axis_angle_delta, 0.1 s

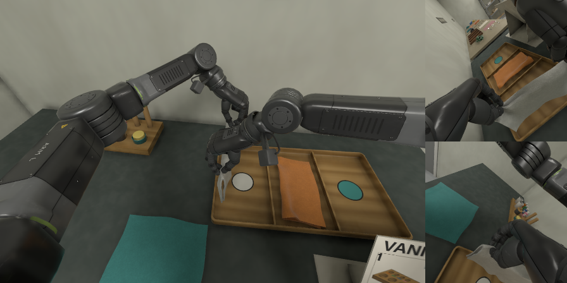R 390 74 189, 0 2 -100, -1 100 2, 0, tips 17 41 122, 25 55 125, 6 55 124, -10 43 56, -22 42 51. L 581 76 188, 0 -2 -100, -1 100 -2, 0, tips 17 -40 124, 24 -54 126, 2 -50 124, -10 -43 56, -22 -42 51. Base. Head 14 43. Camera 92 18 595, 68 18 -71, 25 -97 -1

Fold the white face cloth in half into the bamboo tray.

right position: 0.0 0.1 0.0; rotation: -0.99 0.10 -0.08 0.2; thumb: 0.1 2.1 -1.0; index: -0.4 -1.2 -0.5; middle: -0.1 -1.1 -0.6; ring: -0.1 0.0 0.0; little: 0.1 0.0 0.0
left position: 0.0 0.1 0.0; rotation: -0.91 -0.41 -0.09 0.2; thumb: 0.1 -2.7 -1.2; index: -0.4 1.6 -0.7; middle: 0.3 1.0 -0.6; ring: -0.1 0.0 0.0; little: 0.1 0.1 0.1
base: 0.3 -0.7 -0.1
head: -0.2 0.0
